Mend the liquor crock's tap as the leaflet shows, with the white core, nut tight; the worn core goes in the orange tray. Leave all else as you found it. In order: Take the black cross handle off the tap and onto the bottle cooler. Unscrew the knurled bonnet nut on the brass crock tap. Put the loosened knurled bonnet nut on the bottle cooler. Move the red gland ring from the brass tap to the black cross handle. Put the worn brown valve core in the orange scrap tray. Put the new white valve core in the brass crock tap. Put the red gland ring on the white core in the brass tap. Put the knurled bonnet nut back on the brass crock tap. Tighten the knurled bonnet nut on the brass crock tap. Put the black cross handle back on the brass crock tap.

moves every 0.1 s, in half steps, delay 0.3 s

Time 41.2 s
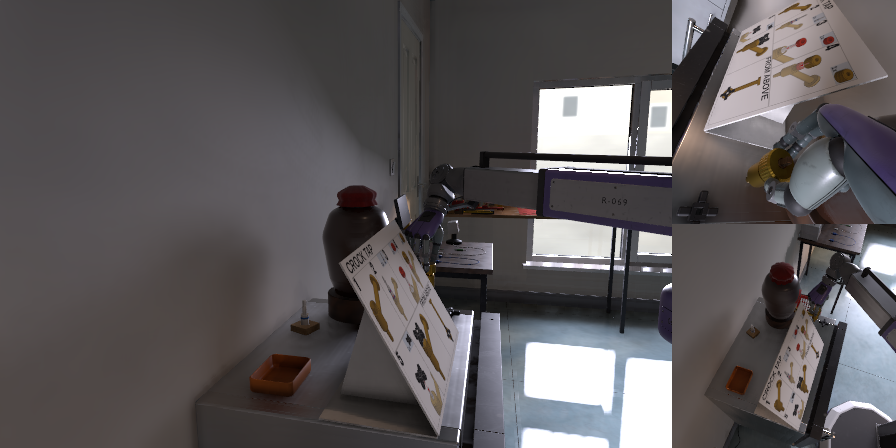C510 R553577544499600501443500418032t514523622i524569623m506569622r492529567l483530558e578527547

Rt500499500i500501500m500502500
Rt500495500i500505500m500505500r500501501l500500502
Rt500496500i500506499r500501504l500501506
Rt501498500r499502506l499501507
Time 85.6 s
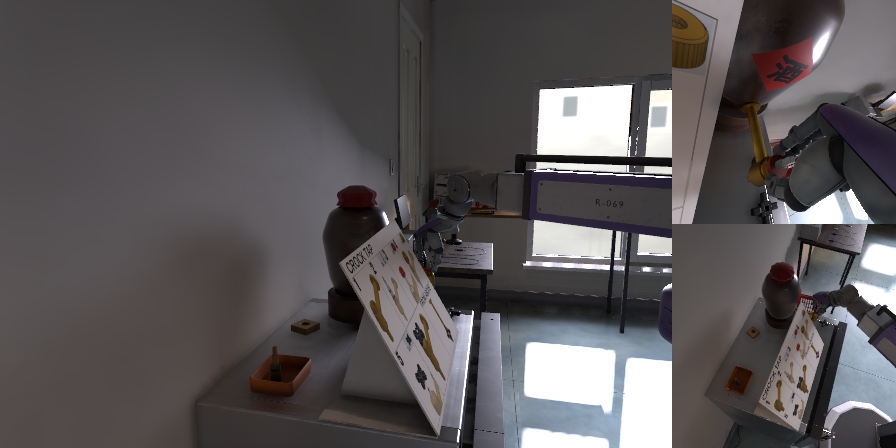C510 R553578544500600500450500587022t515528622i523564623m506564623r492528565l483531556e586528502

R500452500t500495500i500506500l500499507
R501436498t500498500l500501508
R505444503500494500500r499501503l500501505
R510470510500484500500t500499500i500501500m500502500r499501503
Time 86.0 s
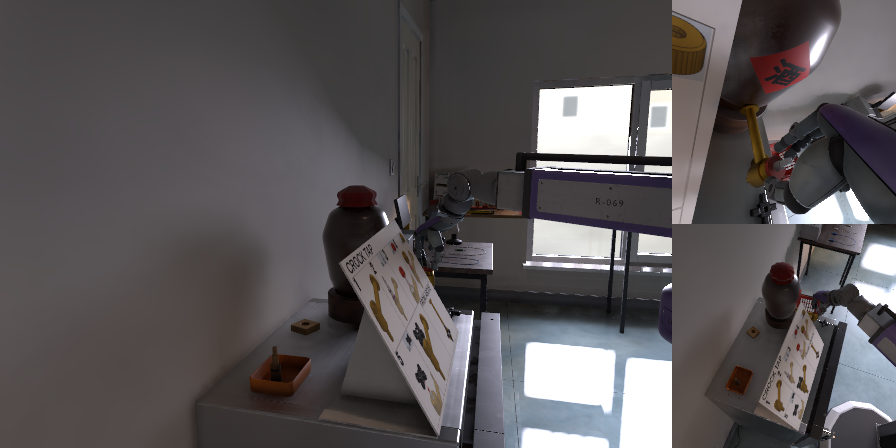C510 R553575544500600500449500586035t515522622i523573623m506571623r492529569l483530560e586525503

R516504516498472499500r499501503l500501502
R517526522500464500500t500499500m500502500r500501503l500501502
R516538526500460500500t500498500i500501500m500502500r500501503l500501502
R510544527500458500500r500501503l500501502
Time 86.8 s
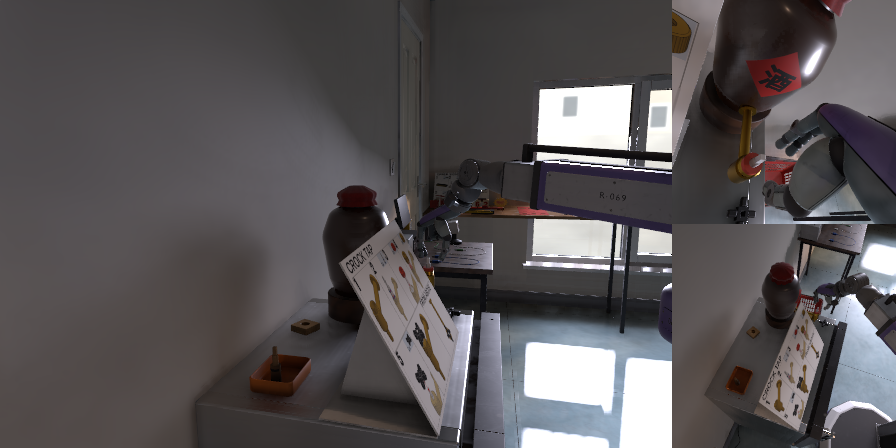C510 R557574550501600500424501565041t515519622i523575623m506576623r491531578l482532568e593526515

R482560522500458500500i500501500
R479564519500458500500t500499500i500501500m500501500
R480564518499462502500
R481560513499470502500
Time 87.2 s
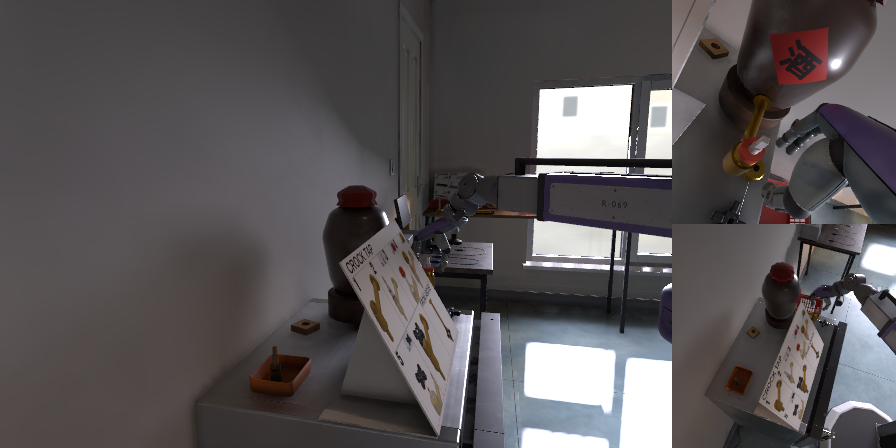C510 R555585555501600500409501542045t515518622i523577623m506578623r491532579l482532570e593534526

R489546509500480503500
R495524504
R500506500
hold
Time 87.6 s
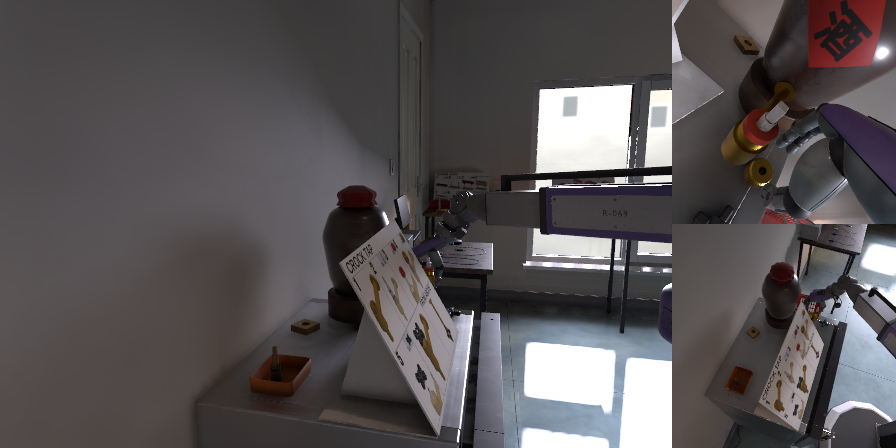C510 R551597559501600499402501520046t515517622i523578623m506578623r491532579l482532570e591544535

hold
R500514497
R500530497
R500540497
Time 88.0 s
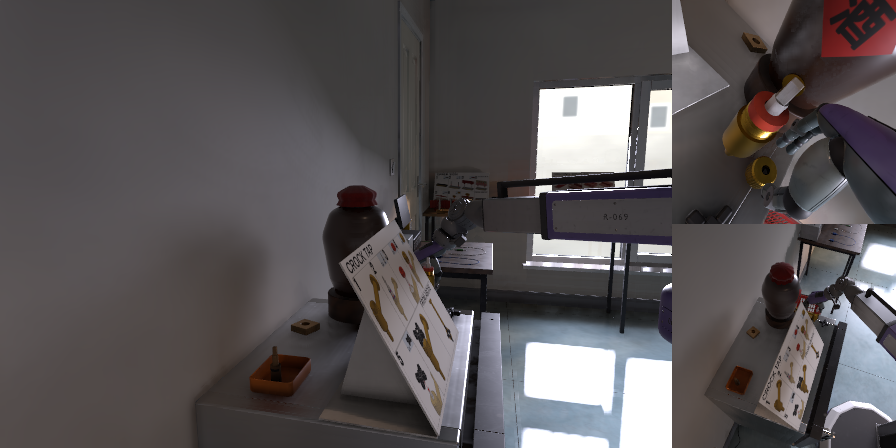C510 R551599559500600500402500517046t515517622i523578623m506578623r491532579l482532570e591545536

R500538497501500498500
R501528498
R501518498t500502500i500505500m500498500
R500508500t500505500i500501500m500494500
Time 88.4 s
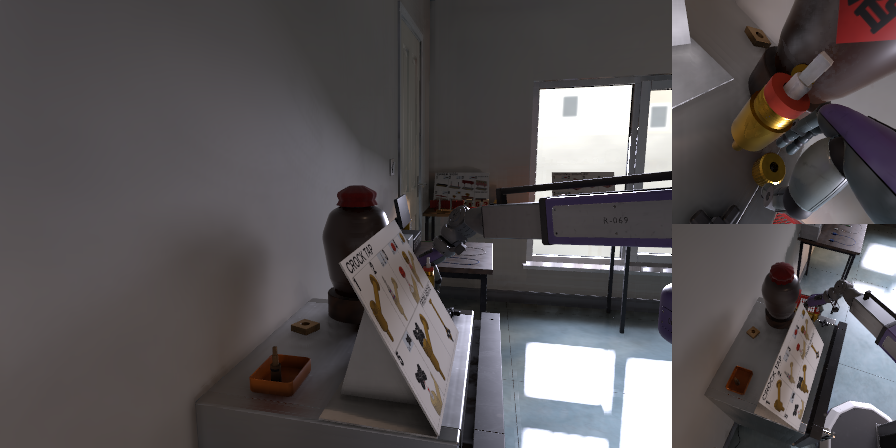C510 R551605559500600500402500518046t515517622i523578623m506578623r491532579l482532570e590551535

Rt500508500i500496500m500491500
Rt500510500i500494500m500490500
Rt500504500i500495499m500494499
Rt500497500i500495500m500500499
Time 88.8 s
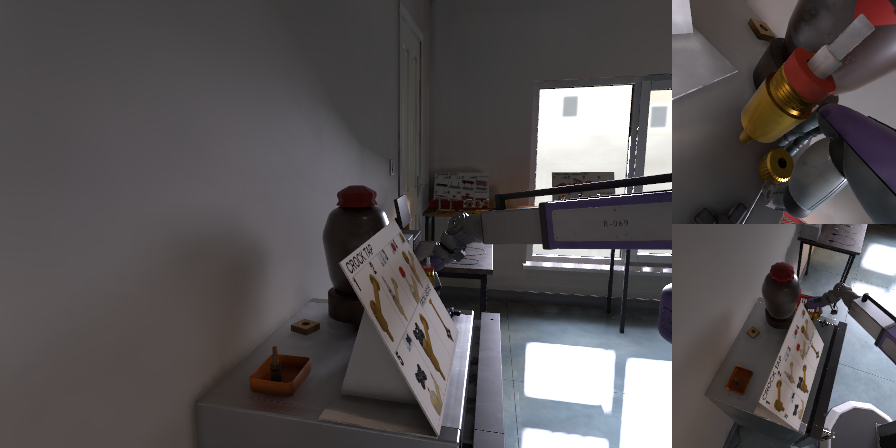C510 R551608559501600500402501517039t515522622i523579623m506573623r491532579l482532570e590553535

Ri500493499
R501500498i500491500
hold
Rt501509498i500498499m500497499r500499498l501500500
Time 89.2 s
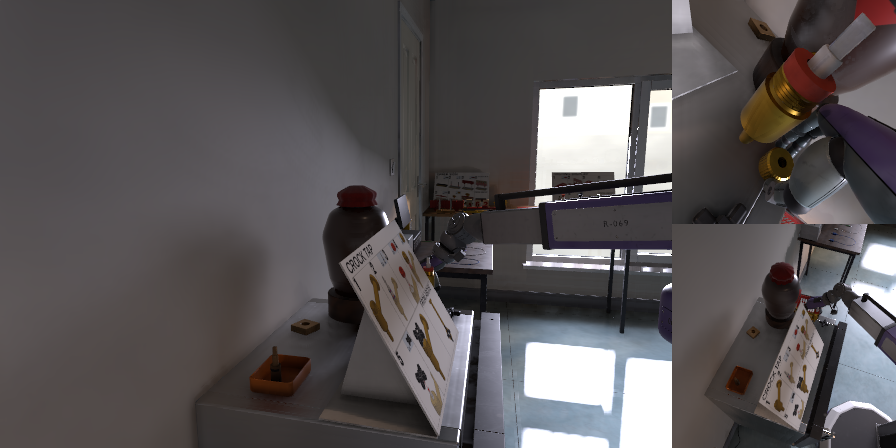C510 R551608559501600500402501517035t515521622i523571623m506571623r491532579l482532570e590553535

Rt502518496i499496499m500494499r500499496l501499497
R501500498t503524493i499492497m500491497l502499496
Rt502517495i499491498m500493498r500499496l502499496
Rt501512497i499491498m500495498r500499496l502499496
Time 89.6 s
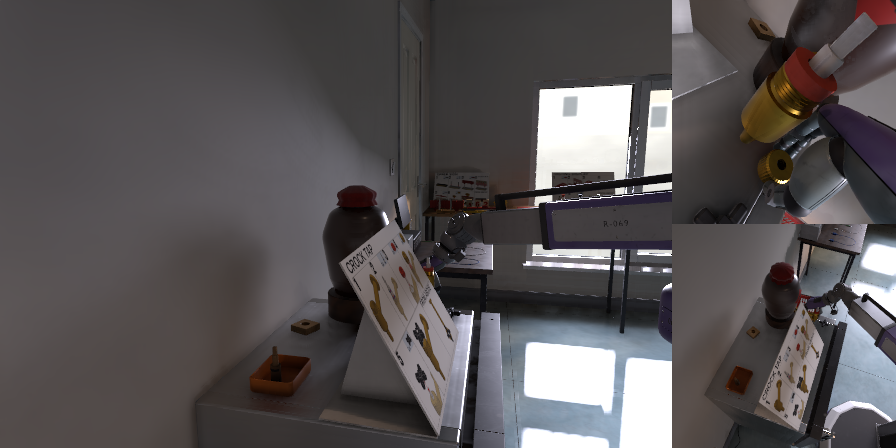C510 R551608559501600500402501518032t515523622i524570623m506569622r491531577l482532569e590553535

Rr500499496l501499496
Rr500499496l501499496
R501490498i499492499r500499496l501500497
R501474498r500499496l500500497
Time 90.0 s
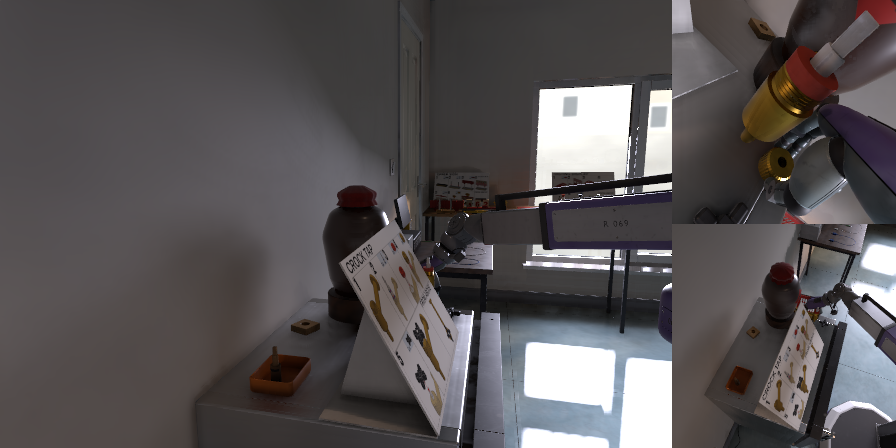C510 R551608559501600500402501518031t515524622i524570623m506569622r492530573l484530563e590553535

R500448500500498500500r500499496
R498420499500494500500r500499496l500501498
R500400497499490502500t501513496i499491498m500494498r500500496
R501388496499486502500t501515496i499490498m500493498r500500496l500501499
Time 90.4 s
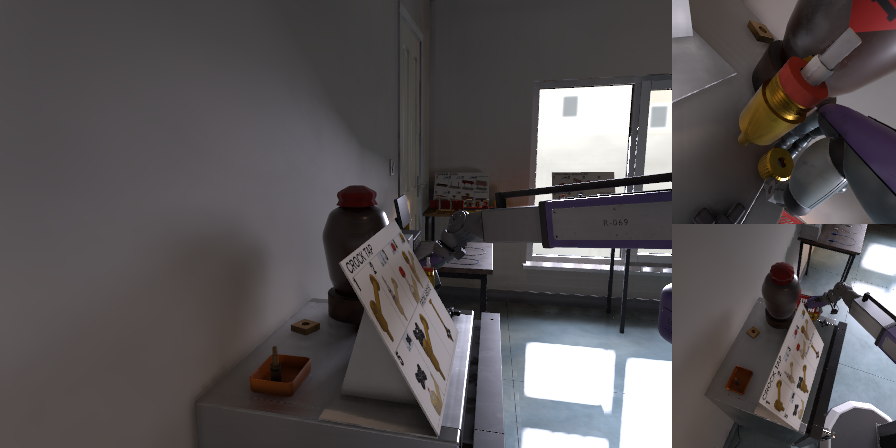C510 R551604559501600500402501517031t515524622i524570623m506569622r492529569l484530559e590550535

R501384491499484502500t502518495i498489498m500492498
R502384487500482500500t502519495r500500497
R504390471500480500500
R507402451500478500500l501500500
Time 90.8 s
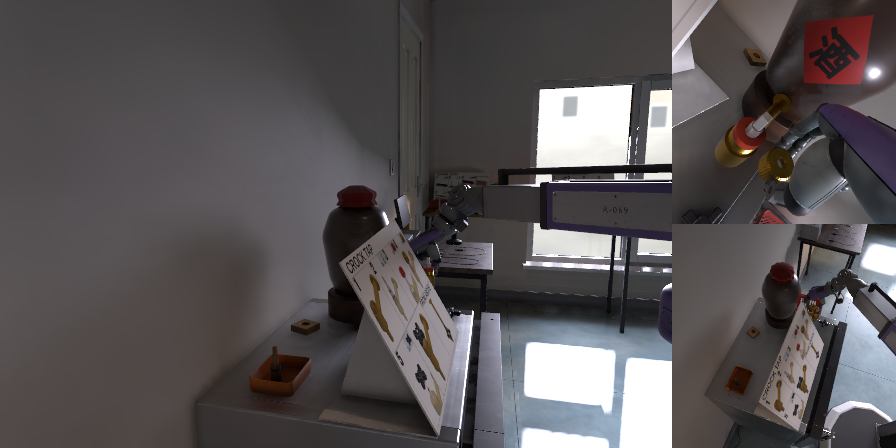C510 R551584558500600500400500509031t515523622i524569623m506568622r492528565l483531557e591533537

R511434439498480499500
R514474439498484499500
R512502452498490499500
hold
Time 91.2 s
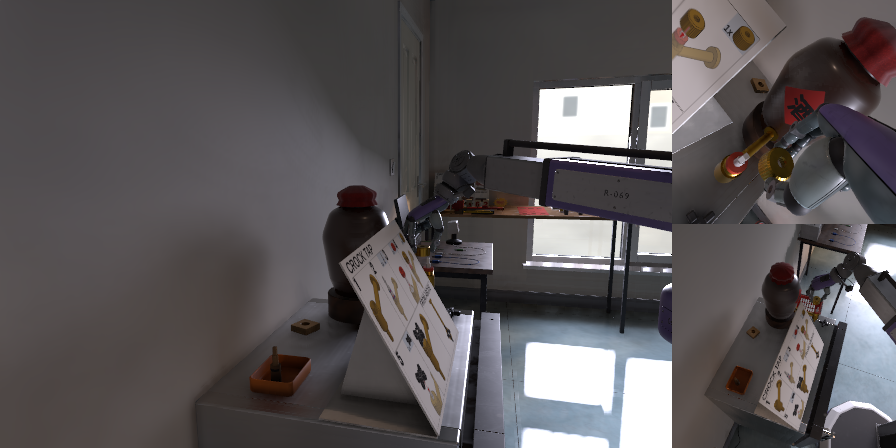C510 R552566550500600501400500496030t515524622i523570623m506569622r492528564l483531556e591518533

R501502491
hold
hold
R500512497
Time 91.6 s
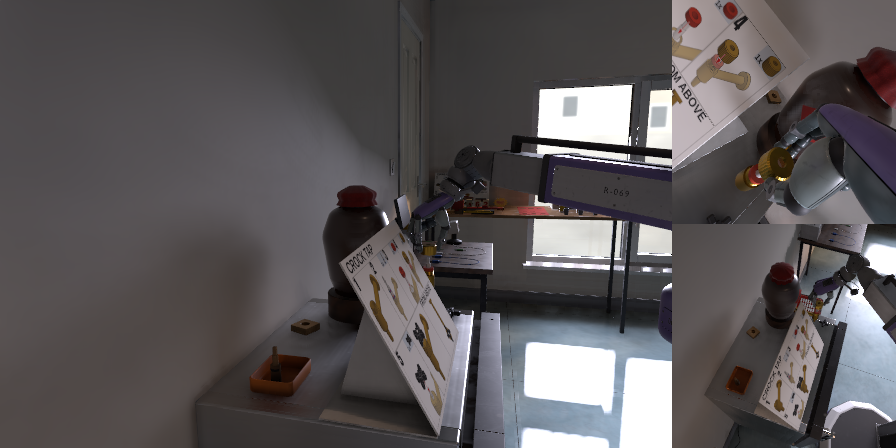C510 R553566544500600500400500492030t515524622i523570623m506569622r492528564l483531556e593518528

R500526500
R500536500
R500536500
R501536498
R501534498
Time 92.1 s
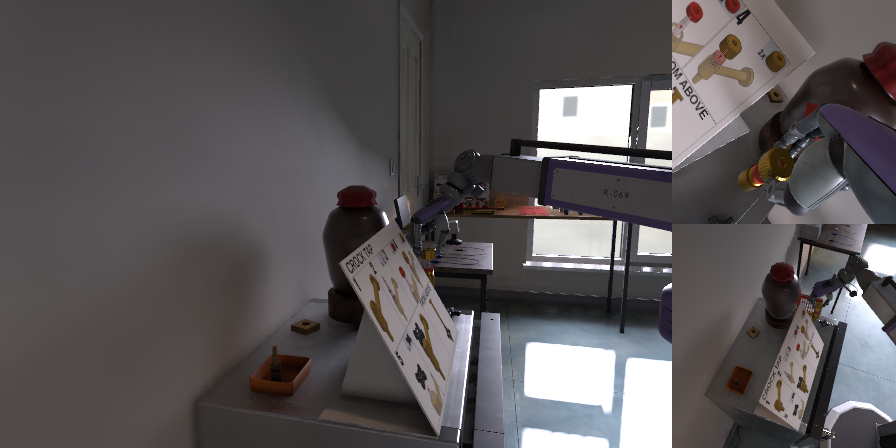C510 R553570545500600500400500492030t515524622i523570623m506569622r492528564l483531556e592522529

R501526498
R498518499
R500510497
hold
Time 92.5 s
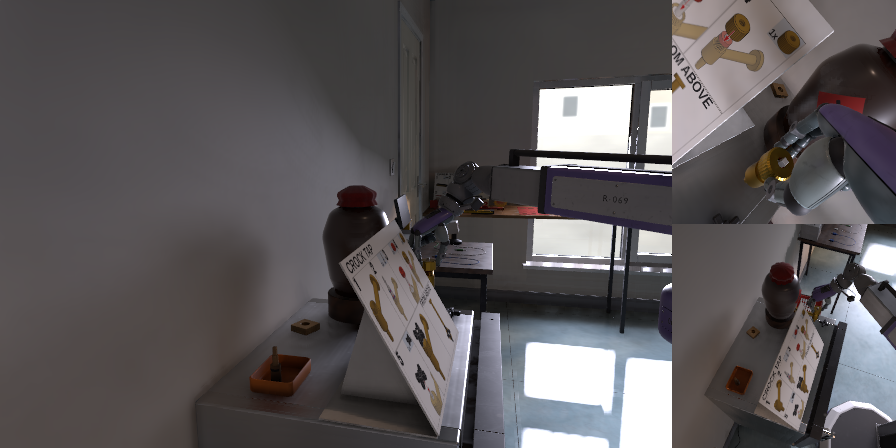C510 R553577545500600500400500492030t515524622i523570623m506569622r492528564l483531556e593527528

R501502498
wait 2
R501502498500542500500
R500502500500586500500
R501502498500616500500
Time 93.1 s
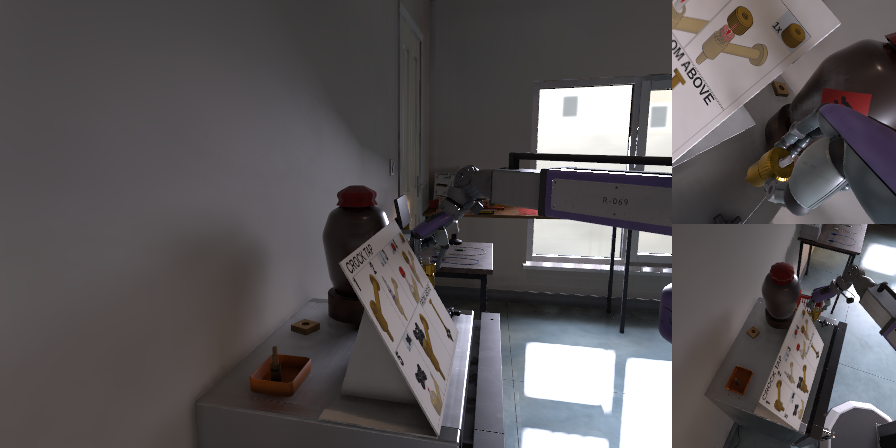C510 R553578544500600500400500492030t515524622i523569623m506568622r492528564l483531556e593528528

R501500498501620498500
R501500498501622498500
R501500498503620500500
R501500498503620500500
